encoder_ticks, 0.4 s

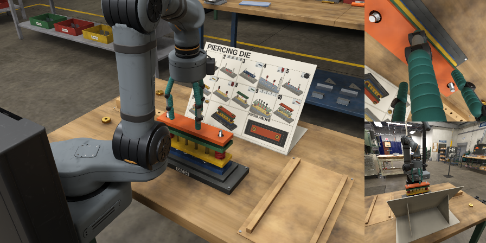R joints 58 -67 -3 120 -18 70 81, 403 -86 177, 6 2 -100, -100 3 -6, 92. Torso joints 760. Base. Camera -294 -560 686, 69 50 -53, 57 -82 -3
2704,1285,2018,3409,1838,2845,2974,92,760,0,0,2048

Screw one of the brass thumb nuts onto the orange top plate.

2662,1253,1981,3437,1923,2667,3042,51,760,0,0,2048
